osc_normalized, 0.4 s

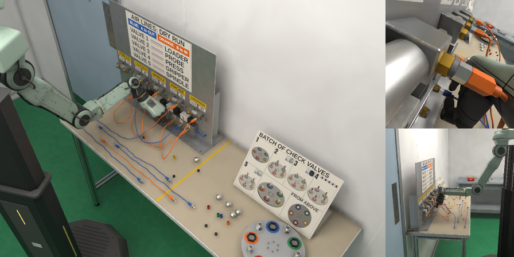R 567 -377 65, 18 -16 -97, -49 -87 5, 6, tips 22 38 128, 24 75 131, 8 52 82, -13 49 73. Base. Camera -844 -903 1464, 69 18 -70, 25 -97 0

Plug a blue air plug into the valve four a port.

[-0.219, 0.092, 0.258, 0.008, 0.008, 0.153, 0.90, -0.001, -0.001, 0.006, 0.000, 0.000, 0.000, 0.000, 0.001, 0.021, 0.000, -0.001, 0.019, 0.000, 0.000, 0.000]
